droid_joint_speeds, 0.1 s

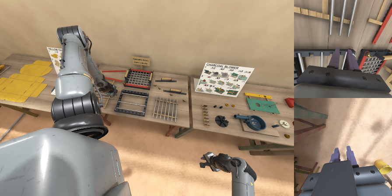R joints 58 10 -79 42 -68 -24 114, 554 -129 875, 0 0 -100, 0 -100 0, 24. L joints -12 100 -79 103 11 -21 58, 97 656 906, 17 30 -94, 50 80 34, 23. Torso joints 593. Base. Head 68 60. Camera 185 62 1709, 19 46 -87, 93 -37 0

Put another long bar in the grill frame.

[0.00, 0.00, 0.00, 0.01, 0.00, 0.00, 0.00, 0.75, -0.21, -0.01, -0.33, -0.42, 0.33, 0.78, 0.11, 0.78, 0.000, 0.000, 0.000, 0.00, 0.00, 0.00]
